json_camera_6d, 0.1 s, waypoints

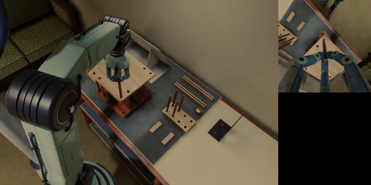R -84 -61 854, -4 57 82, -85 -45 27, 7, tips 0 -10 146, 10 6 148, -10 6 147. Base. Camera 1876, 0 -56 -83
{"arm": {"position": [-0.084, -0.061, 0.854], "rotation": [-0.521, 0.691, -0.501, -0.853, -0.447, 0.270], "gripper": 0.007, "thumb": [0.000, -0.010, 0.146], "index": [0.010, 0.006, 0.148], "middle": [-0.010, 0.006, 0.147]}, "base": [0.000, 0.000, 0.000]}

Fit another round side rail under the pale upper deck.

{"arm": {"position": [-0.084, -0.025, 0.909], "rotation": [-0.521, 0.691, -0.500, -0.852, -0.448, 0.270], "gripper": 0.000, "thumb": [0.000, -0.002, 0.143], "index": [-0.003, 0.001, 0.140], "middle": [0.002, 0.001, 0.140]}, "base": [-0.001, 0.000, 0.000]}
